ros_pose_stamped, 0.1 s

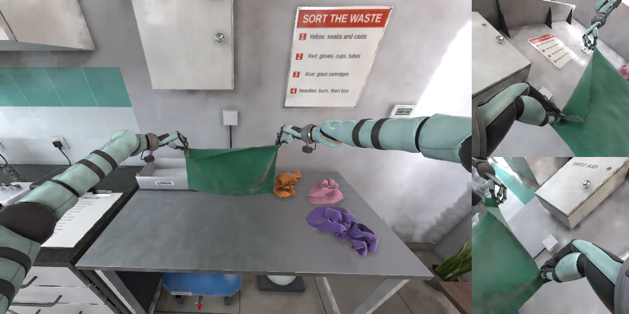R 692 -152 335, 42 36 -83, 64 53 56, 0, tips 12 34 105, 18 41 105, 4 39 105. L 692 226 309, 44 -47 -77, -53 55 -64, 0, tips 12 -33 106, 18 -42 106, 4 -43 106. Base. Head 2 27. Camera 112 3 600, 87 2 -50, 3 -100 0
right_pose: {position: {x: 0.6916, y: -0.1518, z: 0.3351}, orientation: {x: 0.403, y: 0.867, z: 0.265, w: 0.121}}
right_gripper: {position: 0.0000}
right_thumb: {thumb_x: 0.0122, thumb_y: 0.0344, thumb_z: 0.1052}
right_index: {index_x: 0.0180, index_y: 0.0410, index_z: 0.1052}
right_middle: {middle_x: 0.0039, middle_y: 0.0387, middle_z: 0.1047}
left_pose: {position: {x: 0.6919, y: 0.2265, z: 0.3093}, orientation: {x: -0.352, y: 0.871, z: -0.318, w: 0.126}}
left_gripper: {position: 0.0000}
left_thumb: {thumb_x: 0.0121, thumb_y: -0.0326, thumb_z: 0.1055}
left_index: {index_x: 0.0182, index_y: -0.0423, index_z: 0.1056}
left_middle: {middle_x: 0.0037, middle_y: -0.0427, middle_z: 0.1060}
base: {forward: 0.0000, left: 0.0000, turn_left: 0.000}
head: {pan: 0.026, tilt: 0.473}

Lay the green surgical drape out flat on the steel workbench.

right_pose: {position: {x: 0.7005, y: -0.1548, z: 0.3137}, orientation: {x: 0.404, y: 0.866, z: 0.266, w: 0.125}}
right_gripper: {position: 0.0004}
right_thumb: {thumb_x: 0.0170, thumb_y: 0.0661, thumb_z: 0.0886}
right_index: {index_x: 0.0150, index_y: 0.0207, index_z: 0.0947}
right_middle: {middle_x: 0.0043, middle_y: 0.0299, middle_z: 0.0994}
left_pose: {position: {x: 0.7019, y: 0.2280, z: 0.2871}, orientation: {x: -0.353, y: 0.871, z: -0.317, w: 0.129}}
left_thumb: {thumb_x: 0.0166, thumb_y: -0.0661, thumb_z: 0.0878}
left_index: {index_x: 0.0146, index_y: -0.0195, index_z: 0.0936}
left_middle: {middle_x: 0.0044, middle_y: -0.0318, middle_z: 0.0999}
